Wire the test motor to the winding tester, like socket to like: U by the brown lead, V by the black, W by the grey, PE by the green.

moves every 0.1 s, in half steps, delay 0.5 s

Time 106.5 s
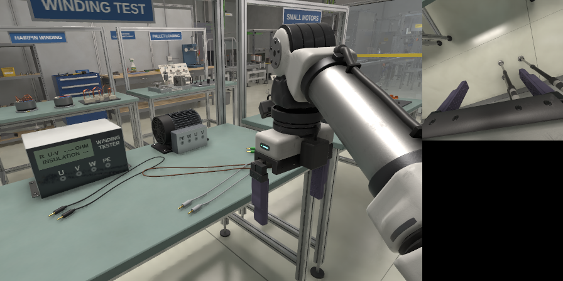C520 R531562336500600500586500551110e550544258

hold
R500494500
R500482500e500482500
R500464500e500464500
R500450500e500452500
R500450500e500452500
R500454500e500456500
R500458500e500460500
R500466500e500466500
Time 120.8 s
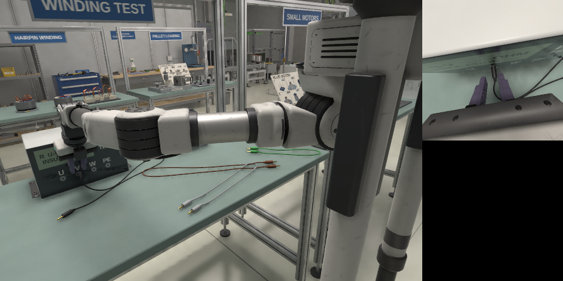C520 R385592439469590529569500573025e469536363

R505504464500436500500
R505504464500436500500
R505504464500434500500e498492522
R505502464500434500500e497494526
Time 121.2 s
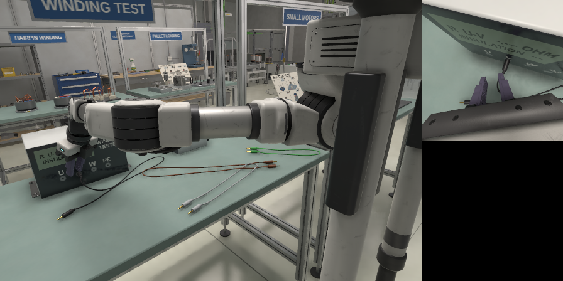C520 R386591431459590513530500595025e470531358

R507502465500436500500e497496526
R507508463500436500500e497502526
R510514461500436500500e497506526
R511524451500436498500e499512516
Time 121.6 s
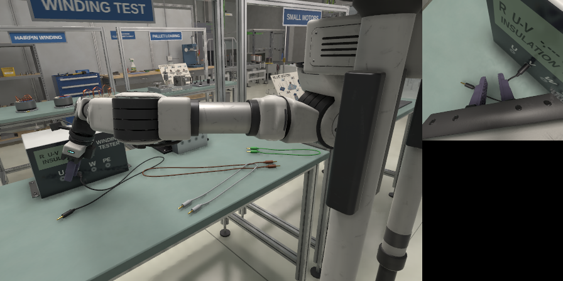C520 R387592423458590493484500599025e470528360

R512532447500440498500
R510536447500450500500
R510538457500464500500
R505522474500482500500
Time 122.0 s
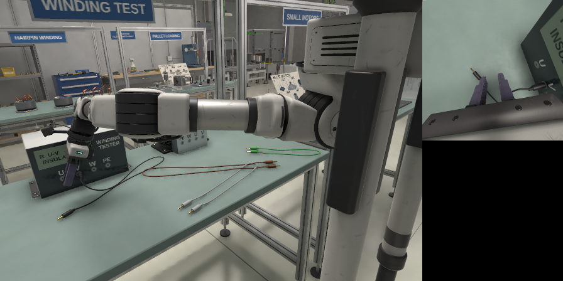C520 R388593416465590475441500581025e469527365

R502508490500494500500
hold
hold
R500516500
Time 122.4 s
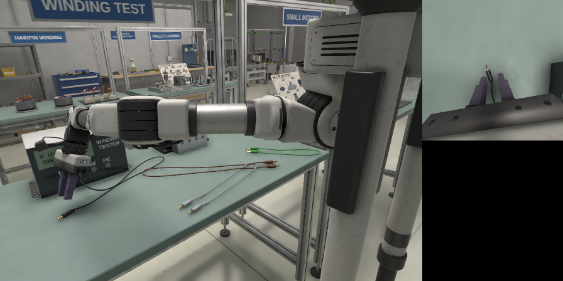C520 R391599405478591464414500551025e469531367

R502532500
R502538500
R502532500
R500524500
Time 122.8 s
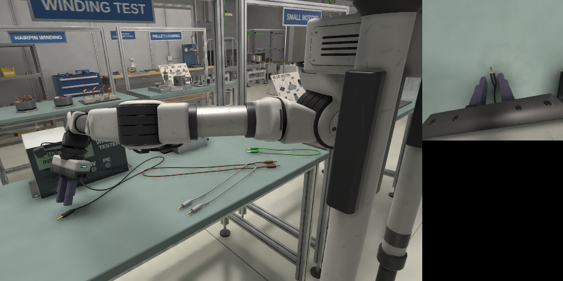C520 R391601403480591463412500547025e469533366

R500516500
R500510500
hold
hold
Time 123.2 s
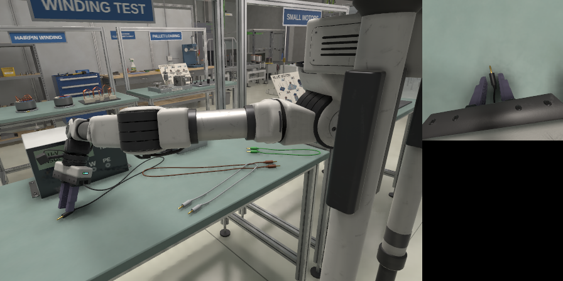C520 R391607403480591463412500547025e469536366

R500500500500498500475
hold
hold
hold
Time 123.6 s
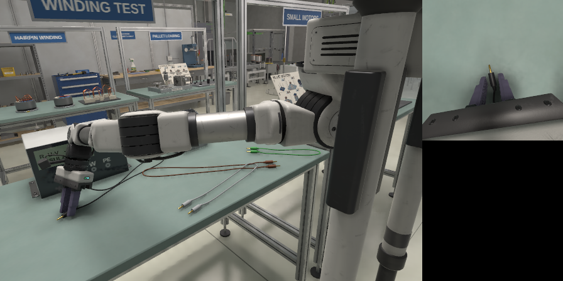C520 R392610403480591463412500547025e469538367

hold
hold
hold
hold
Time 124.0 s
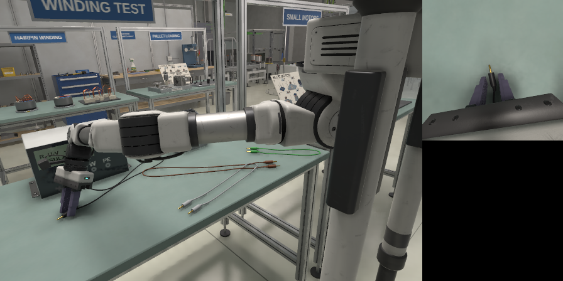C520 R392610403481591462411500546023e469538367

R502472502500504500500e499476496
R507444507500508500500
R518424522500520500500
R531428539498532498500
R544442557498538500500e505456483
R554466569500540500500e504468489
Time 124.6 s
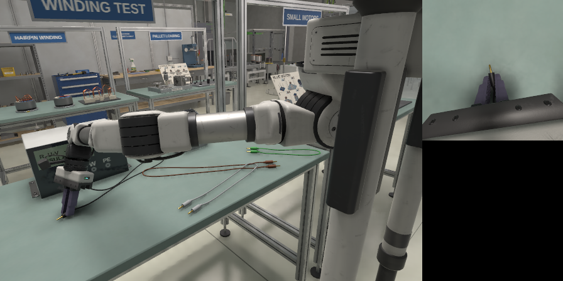C520 R392610403481591462411500546012e469538367

R562484577500540500500e503478496
R568496582500540498500e501486504
R571500585500540498500e500490510
R571502587500540498500e499494518
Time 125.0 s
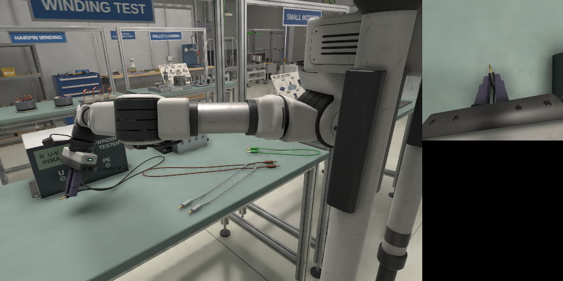C520 R396595409474590466421501561012e469529363

R571502587500538500500e497498524
R571502587500538500500e497500528
R571502587500540498500e498496530
R573502587500540498500e499494536
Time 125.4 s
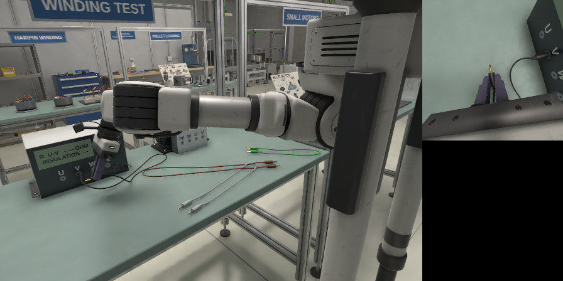C520 R409592426466590475442500581012e470524362

R573502585500540500500e499500538
R571500587502540500500e499502538
R573500587500540500500e500502543
R573500585500540500500e501504547
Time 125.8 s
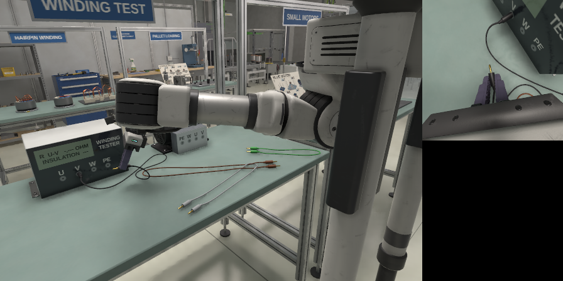C520 R424592444460590485467501594012e470523366

R573500587500540500500e503504549
R573502587500538498500e504504552
R575502586500538498500e507504558
R575502586500540500500e509506559
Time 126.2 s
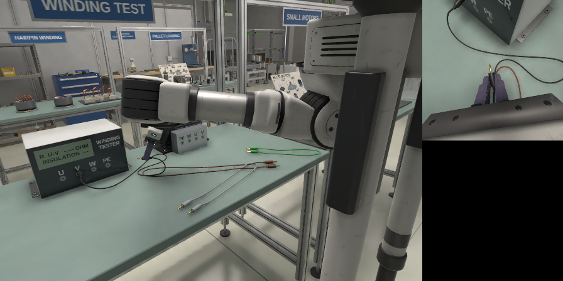C520 R439593462458591498495500600012e469522375

R575500586500540500500e511504557
R575500586502540500500e515504562
R575500586502540500500
R575500586500540500500
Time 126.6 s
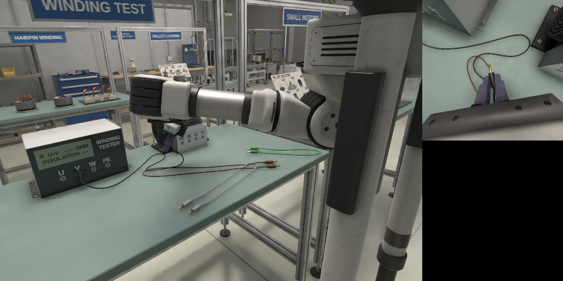C520 R454593480459591509524500597012e470523386

R577502586500540498500e522510563
R580506583500538498500e525510562
R578518568502532500500e524516556
R572530551502522500500e521522547
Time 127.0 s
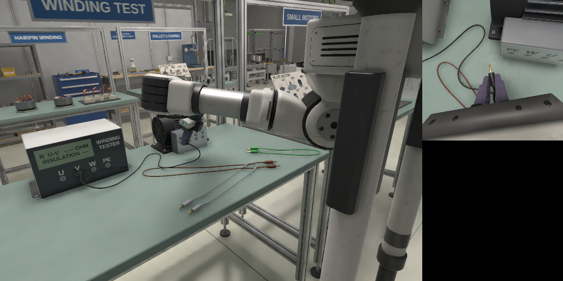C520 R469593499463591521551500586012e472524398

R541532539500512500500
R510522531
R495510517
R497504506
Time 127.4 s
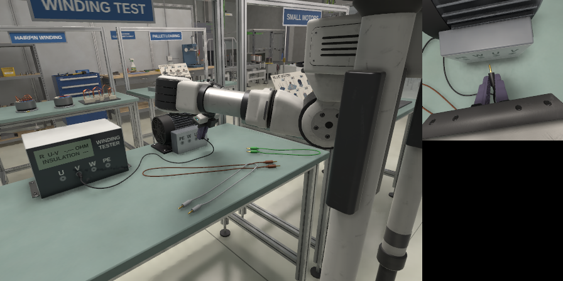C520 R485594516471591530572500569012e477526412

hold
R500500500
hold
R496498501502500502500
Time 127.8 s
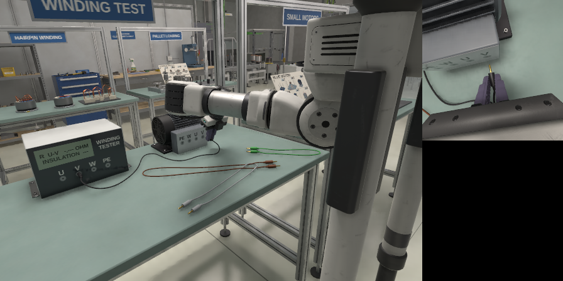C520 R492599524474591532578500563012e481531421

R493498503
R490498508
R489500514
R489500516
R487500514
R487498514
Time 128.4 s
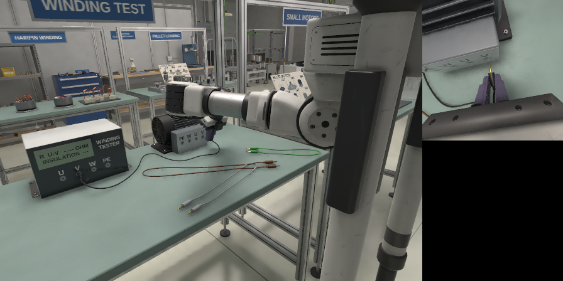C520 R492600524473591533578500563012e481531421

R486500518
R486500520
R486500518e508494512
R487500516e505498507
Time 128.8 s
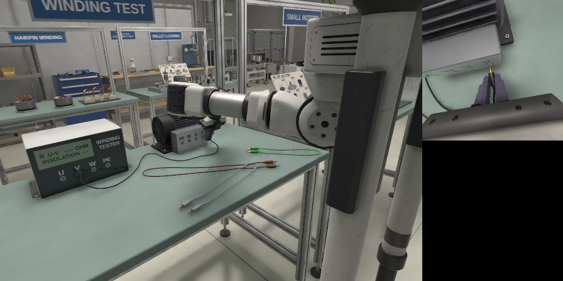C520 R490600527473591533578500563012e482532422

R487500516e503500505
hold
hold
R497500506
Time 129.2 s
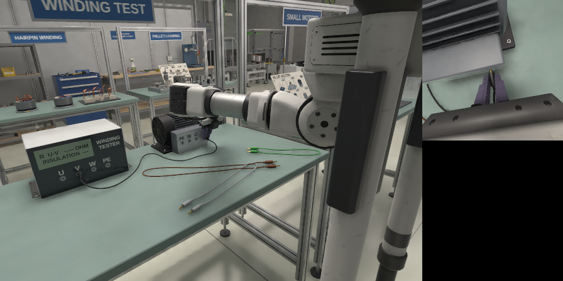C520 R487599529473591532577501563012e483533424

R500500500
R502500498
hold
hold
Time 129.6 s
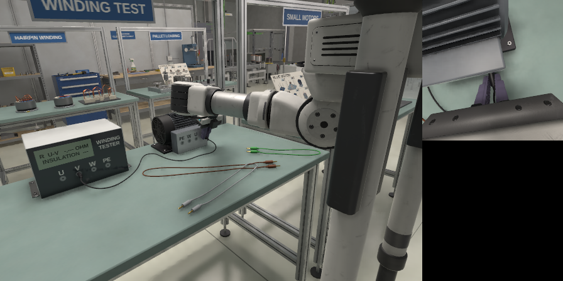C520 R487599530473591531577501563012e484532425

R500500500500500500513
hold
hold
hold
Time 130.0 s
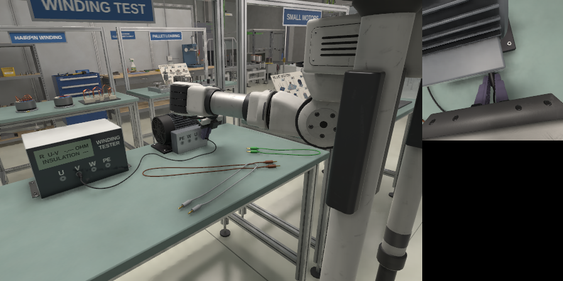C520 R487599530473590533578500563012e483532424

hold
hold
R500498502
hold
R500500500
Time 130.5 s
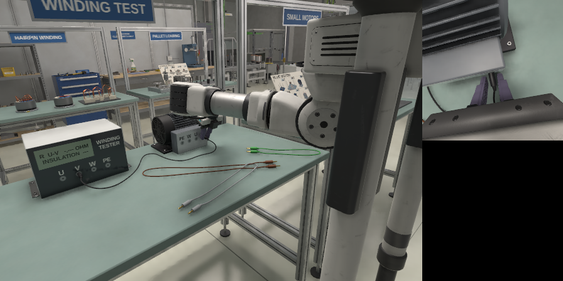C520 R487600530473590533578500563025e484532424

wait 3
R508476491
R520454479500504500500
R539450467500524500500e481466464
R555466458500546500500e473478450
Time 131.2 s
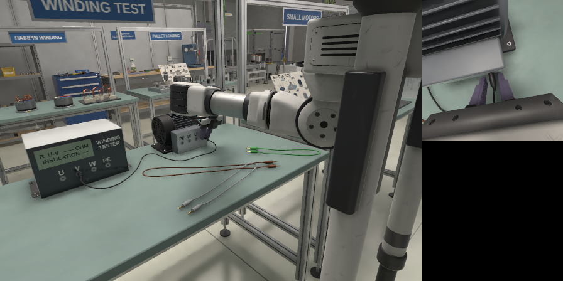C520 R487599530473590533578500563025e484532425

R562484453500558500500e472488446
R564496455500562500500
R565502458498564500500
R565506458498564500500
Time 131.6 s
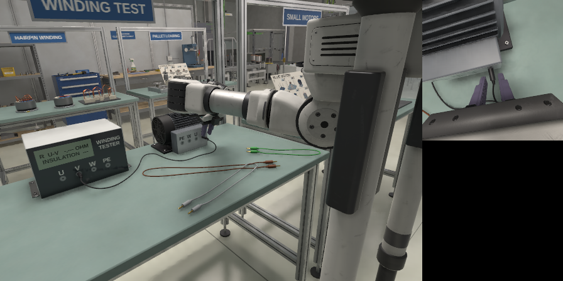C520 R490593527474590534579500561025e483530423

R566506456500564500500e483512460
R566504454500564498500e486508465
R564502453498564500500
R564502453498564500500
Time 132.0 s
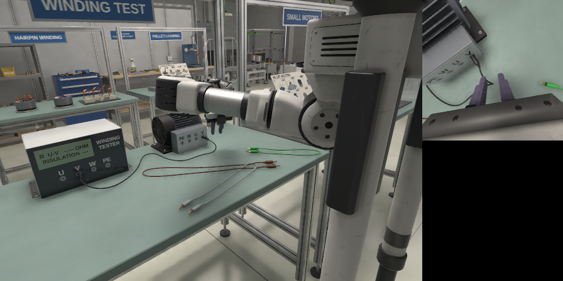C520 R503590518489590542597501524025e477527412

R564504453498564500500
R564504451498564500500
R562504451500564500500
R563504449500564500500e498514500
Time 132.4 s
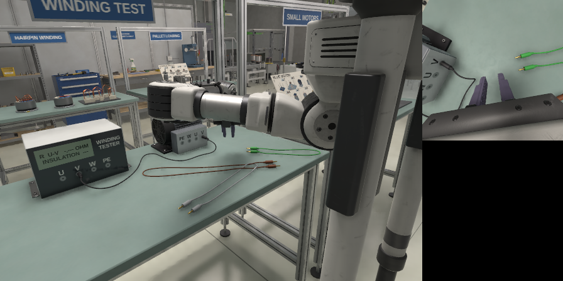C520 R516591509509590542598501478025e474529404

R560506451498564500500e502510509
R563512449498564500500e505518515
R563524447498564500500e505528515
R561534447500562500500e508530520
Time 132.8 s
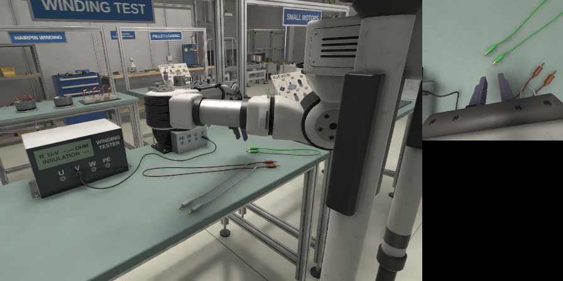C520 R530591499526591533577500437025e472534401

R551538455500550500500e508526520
R537536468498536500500e507520518
R521522484498520500500e504512511
hold
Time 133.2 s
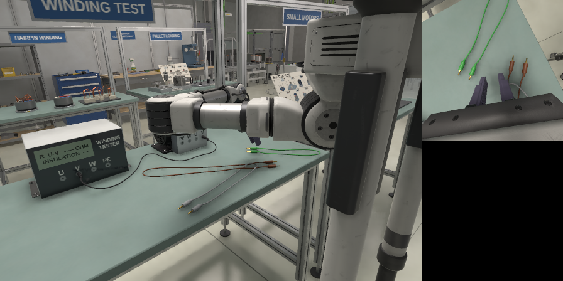C520 R543593489538591518541500409025e473537402

R500500498
hold
hold
hold
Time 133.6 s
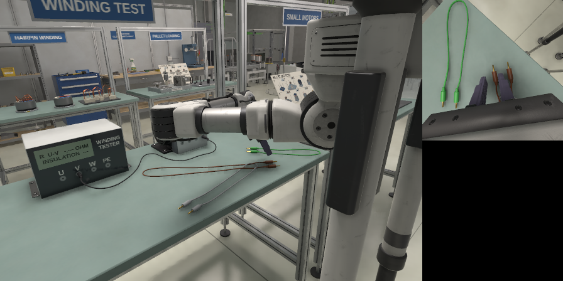C520 R553601480542591504509500400025e474542406

R500516502
R500532502
R502538500
R500534500
R500524500
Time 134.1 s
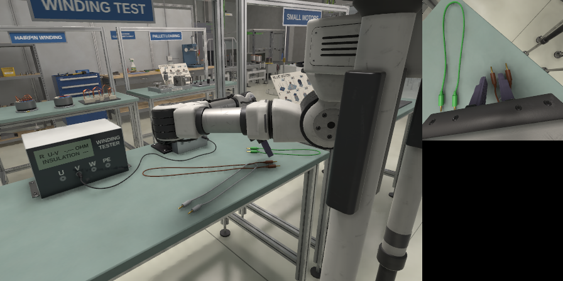C520 R553601480542591503508500400025e475543407

R500516500
R500508500
R500504500
hold
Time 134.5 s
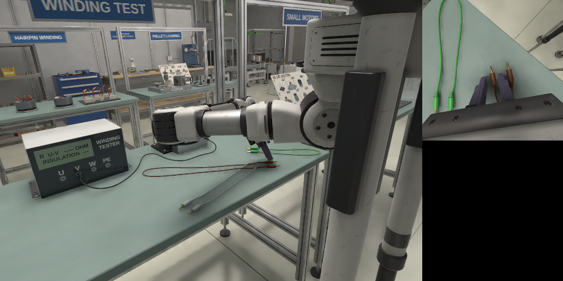C520 R553606480542591503508500400025e475546407

R500500500500500500475
hold
hold
hold
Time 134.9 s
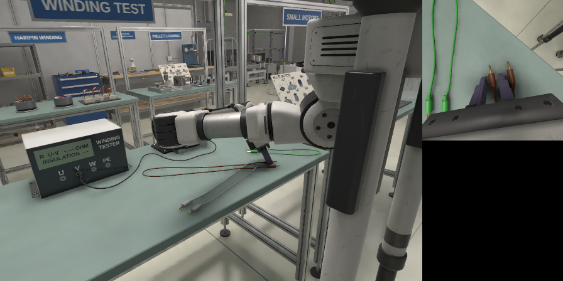C520 R553610480542591503508500400025e475548407

hold
hold
hold
hold
